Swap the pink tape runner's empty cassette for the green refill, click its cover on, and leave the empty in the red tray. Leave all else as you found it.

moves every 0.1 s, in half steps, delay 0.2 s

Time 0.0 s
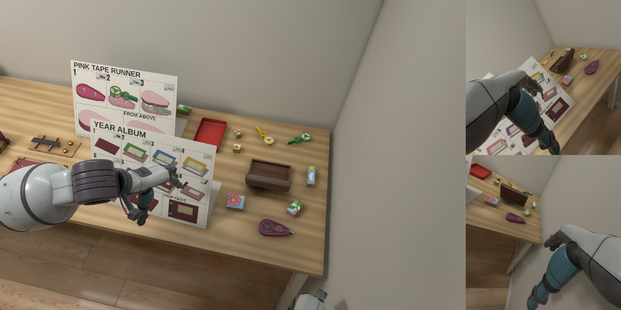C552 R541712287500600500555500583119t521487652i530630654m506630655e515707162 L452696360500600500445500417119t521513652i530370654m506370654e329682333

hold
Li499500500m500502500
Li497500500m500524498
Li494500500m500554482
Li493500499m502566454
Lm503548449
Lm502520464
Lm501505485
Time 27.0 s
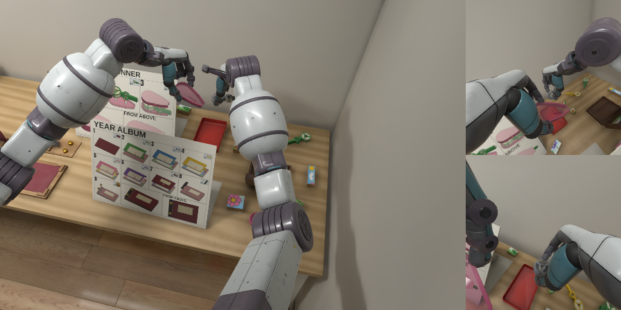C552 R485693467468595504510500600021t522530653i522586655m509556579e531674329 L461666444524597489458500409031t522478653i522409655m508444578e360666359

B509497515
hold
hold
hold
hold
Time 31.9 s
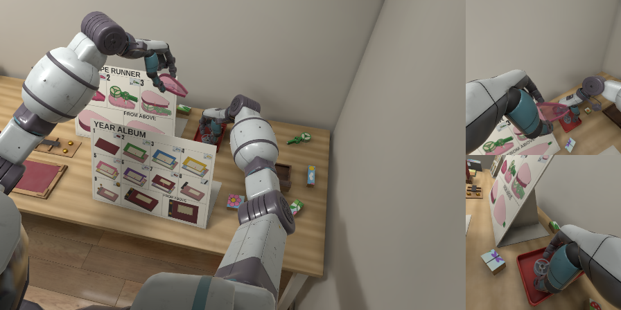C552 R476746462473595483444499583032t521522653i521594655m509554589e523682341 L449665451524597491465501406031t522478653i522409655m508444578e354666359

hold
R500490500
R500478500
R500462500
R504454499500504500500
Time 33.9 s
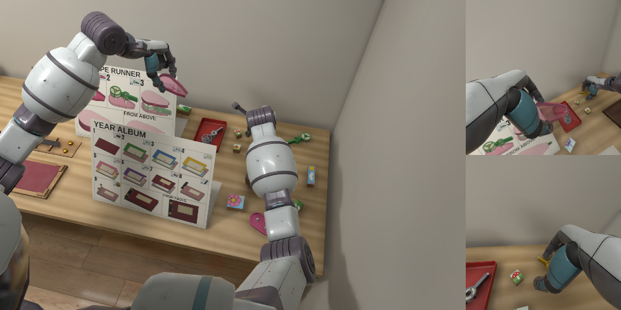C552 R525736466474594523567500574032t521521653i521594655m509554592e536698319 L449665451524597491465500406031t522478653i522409655m508444578e354666359

R580500497498560498500
R579498499498560498500e478482533
R577500501498560498500
R579500503498558498500
R579502503496556497500
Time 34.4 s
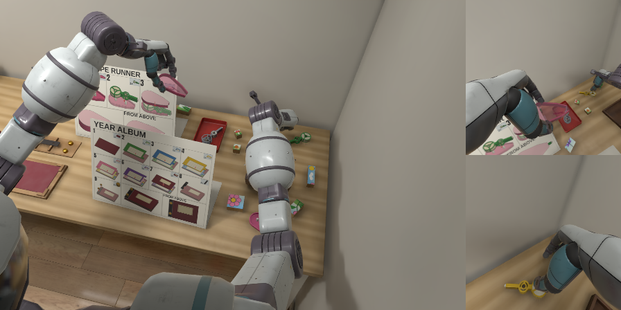C552 R548735465489594534596501527032t521521653i521594655m509554592e530698323 L449665451524597491465501406031t522478653i522409655m508444578e354666359

R579504503496556497500
R576506505498552498500
R572514504498544498500
R560518506498536498500
R534512504498522498500
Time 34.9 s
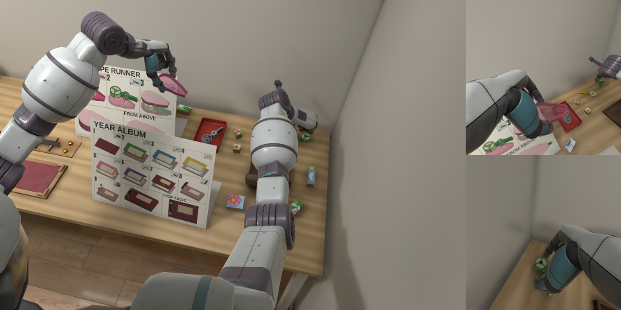C552 R570736466507594534598501478032t521521653i521594655m509554592e525686337 L449665451524597491465501406031t522478653i522409655m508444578e354666359

R510504502
hold
hold
R500498500
hold
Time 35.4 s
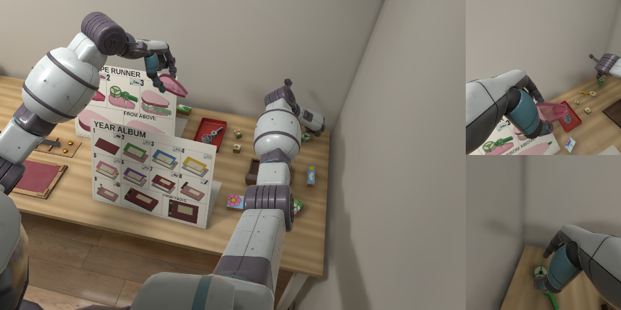C552 R577738467512594533594500465032t521521653i521594655m509554592e524677345 L449666451524597491465500406031t522478653i522409655m508444578e354666359

R500508500t500498500i500503500
R498522498
R496530497t500498500
R496530499
R498524502500502500500
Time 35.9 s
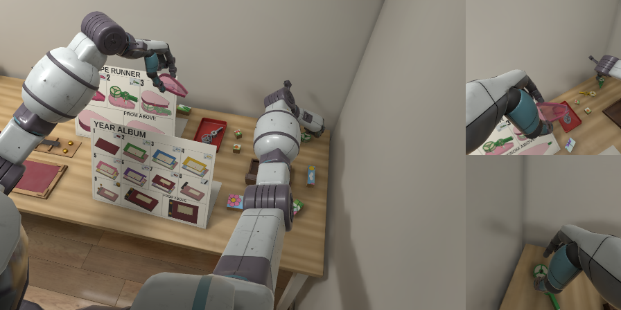C552 R577741466512594532594500466035t521520653i521596655m509554592e524677345 L449665451524597491465500406031t522478653i522409655m508444578e354666359

R500522500
R500516500
hold
hold
hold
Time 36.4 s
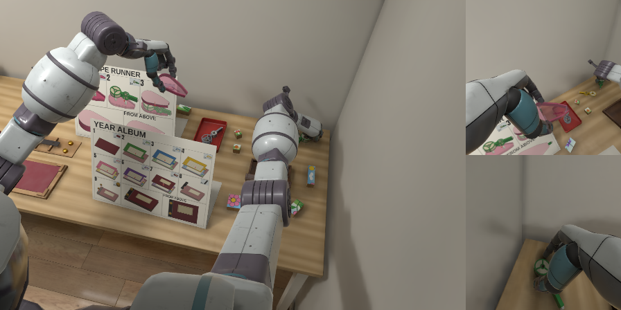C552 R576747467512594532594500465035t521520653i521597655m509554592e523675347 L449666451524597491465500406031t522478653i522409655m508444578e354666359

hold
Rt500504500i500496500
Rt500508500i501492500
Rt500511500i501489500
Rt500512500i501489500
Rt500511500i501494500
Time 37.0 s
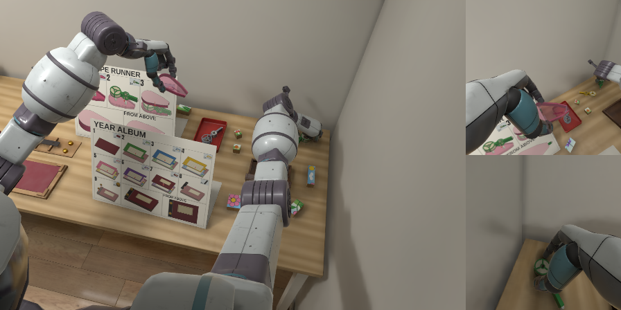C552 R576747467512594532594500465030t521523653i522593655m509554592e523675347 L449665451524597491465500406031t522478653i522409655m508444578e354666359

Rt500500499i500497499
Rt501502498i501493498m500500499
Rt501505498i501489498m500499496
Rt501509498
Rt501510498m500500496
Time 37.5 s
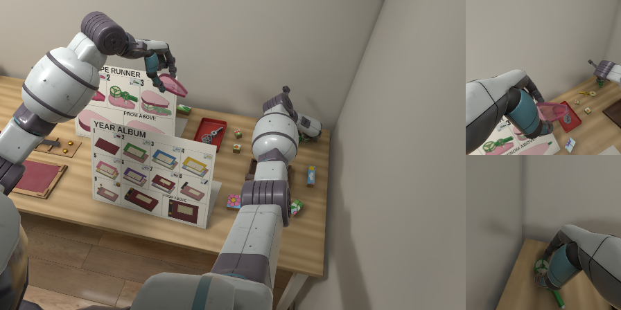C552 R576747467512594532594500465021t521529653i522586655m509554592e523675347 L449665451524597491465500406031t522478653i522409655m508444578e354666359

Ri501491498m500500496
Rm500500496
Rm500500496
R500496500
R500490500m500500496
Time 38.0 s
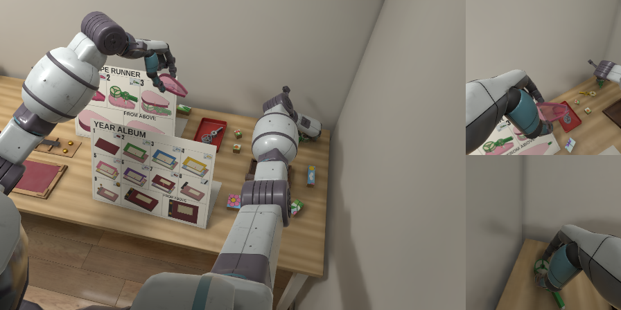C552 R576747467512594532594500465020t521529653i522585655m509553585e523675347 L449665451524597491465501406031t522478653i522409655m508444578e354666359

R500484498
R500478500
R500472502m500501498
R502468502
R502466500
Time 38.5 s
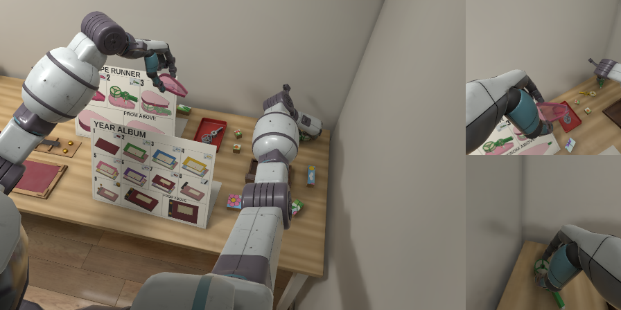C552 R576744466512594532594500465020t521529653i522585655m509553581e523676346 L449665451524597491465500406031t522478653i522409655m508444578e354666359

R502474500m500502499
hold
R500498500
hold
hold
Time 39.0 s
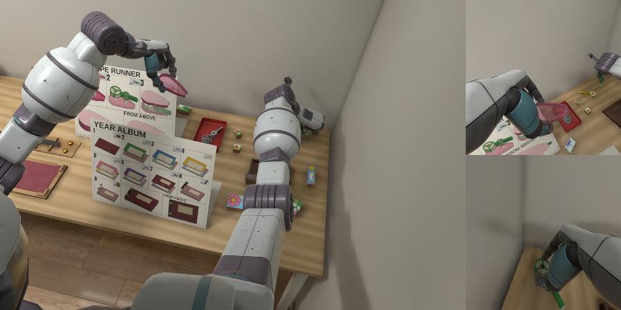C552 R576737467512594532594500465021t521529653i522585655m509556578e524677346 L449665451524597491465501406031t522478653i522409655m508444578e354666359

hold
R472480495500486500500e511534471
R445462491500470500500
R426456483500460500500
R420450482502454500500
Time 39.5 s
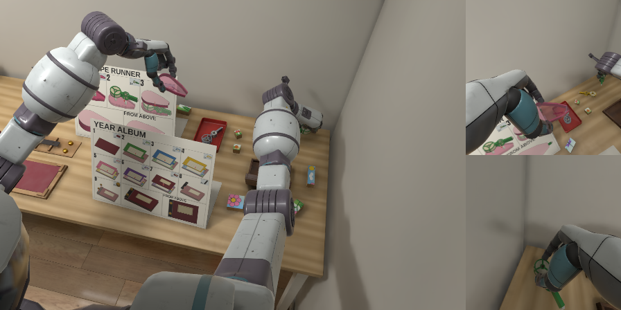C552 R572734466510594533596500471021t521529653i522585655m509556578e525679343 L449666452524597491465500406031t522478653i522409655m508444578e354666359

R418450480502448502500
R421456478500446502500
R422454481500446502500e529530450
R424452481500446502500e533520459
R424450479500448502500
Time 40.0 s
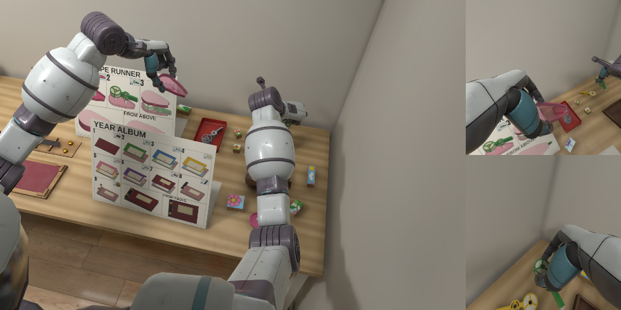C552 R550721461495594534599499516021t521529653i522585655m509556578e529695326 L449665451524597491465500406031t522478653i522409655m508444578e354666359

R422454479498450502500
R428454482500458502500
R440460486500468502500
R465480492500480502500
R488492498
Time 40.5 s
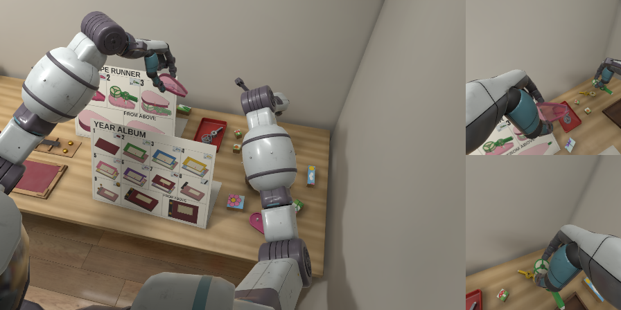C552 R532709457483594530585499553021t521529653i522585655m509556578e535699319 L449665451524597491465501406031t522478653i522409655m508444578e354666359

hold
R502500500500500502500
hold
R500500500 B496504494
B489510485
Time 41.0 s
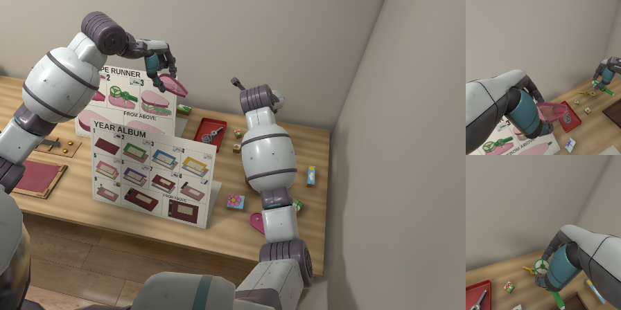C552 R527707455479594528580500560021t521529653i522585655m509556578e535699318 L449665451524597491465500406031t522478653i522409655m508444578e354666359

B481517474
B473523465
B468529457
B464533451
B462536447
